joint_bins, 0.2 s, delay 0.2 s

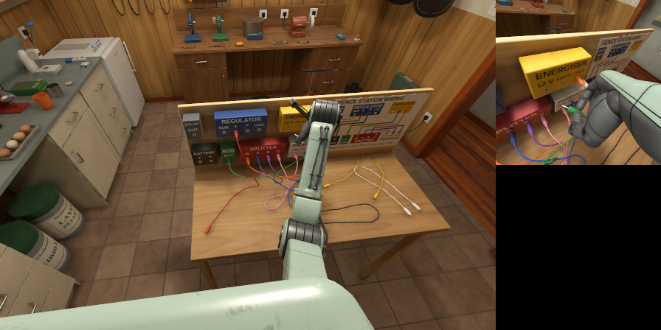R joints -68 43 85 -2 -92 39, 326 692 273, -29 22 -93, 80 59 -11, 0, tips 24 41 128, 25 66 131, 8 54 78, -14 51 69. Torso joints 729. Base. Head 83 48. Camera 40 78 847, 8 66 -74, 99 -12 0

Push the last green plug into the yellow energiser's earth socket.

122 120 133 108 145 141 1 128 130 127 128 128 128 128 128 127 128 128 128 128 128 128 128 128 128
